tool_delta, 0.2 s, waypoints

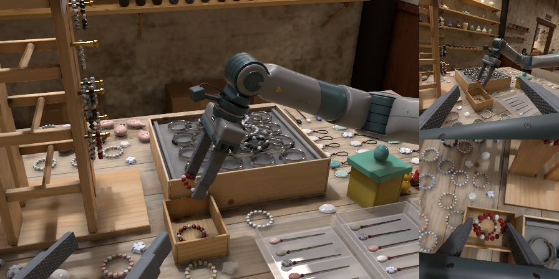R -34 515 779, -40 91 -10, -25 0 97, 70. L -121 363 413, 33 7 94, 92 -25 -30, 128. Camera 666, 0 46 89, 100 0 0

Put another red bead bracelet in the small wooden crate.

R493500515500500500495 L500500500500500500500
